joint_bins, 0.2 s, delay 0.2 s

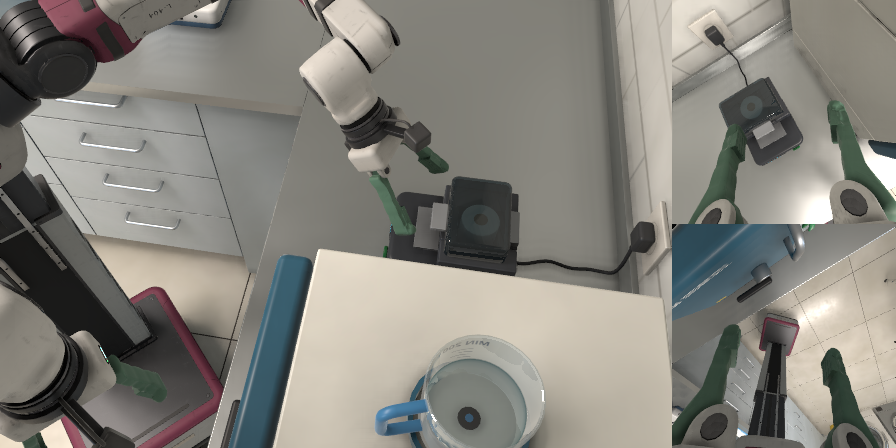R joints 108 -3 10 -156 109 -151, 516 72 355, 0 0 -100, 0 -100 0, 100. L joints -6 99 90 -101 51 35, 439 535 249, 55 28 -79, 47 -88 1, 100. Torso joints 851. Camera 783 180 940, -46 29 -84, 57 82 -3

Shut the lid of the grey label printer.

done
